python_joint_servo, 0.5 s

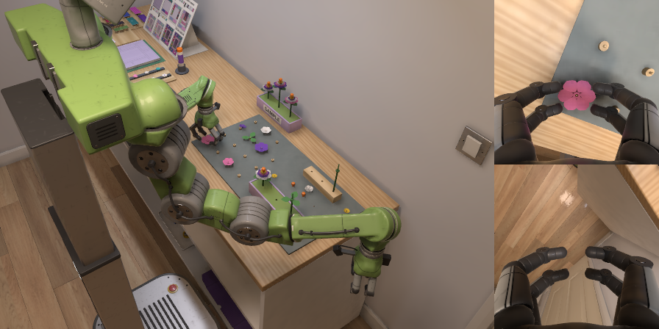R joints 44 15 44 48 130 135 42, 444 -553 125, 0 0 -100, 72 69 0, 24, tips 19 -20 130, 18 20 130, -18 20 131, -18 -20 131. L joints 15 -16 60 50 142 114 -119, 472 300 21, 0 0 -100, 40 -92 0, 41, tips 18 29 131, 18 -29 131, -18 -28 131, -18 29 131. Torso joints 781. Base. Camera -178 -898 1180, 42 59 -69, 82 -57 0
right.servo_j([0.774, 0.254, 0.765, 0.835, 2.263, 2.354, 0.728])
right.gripper.move(0.024)
right.move_thumb(0.019, -0.020, 0.130)
right.move_index(0.018, 0.020, 0.130)
right.move_middle(-0.018, 0.020, 0.131)
right.move_ring(-0.018, -0.020, 0.131)
left.servo_j([0.258, -0.277, 1.044, 0.866, 2.481, 1.998, -2.082])
left.gripper.move(0.041)
left.move_thumb(0.018, 0.029, 0.131)
left.move_index(0.018, -0.029, 0.131)
left.move_middle(-0.018, -0.028, 0.131)
left.move_ring(-0.018, 0.029, 0.131)
torso.move(0.781)
base.move(0.000, 0.000, 0.000)

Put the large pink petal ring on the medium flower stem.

right.gripper.move(0.023)
left.servo_j([0.256, -0.277, 1.038, 0.868, 2.485, 1.989, -2.076])
left.gripper.move(0.037)
left.move_thumb(0.018, 0.027, 0.131)
left.move_index(0.018, -0.027, 0.131)
left.move_ring(-0.018, 0.027, 0.131)
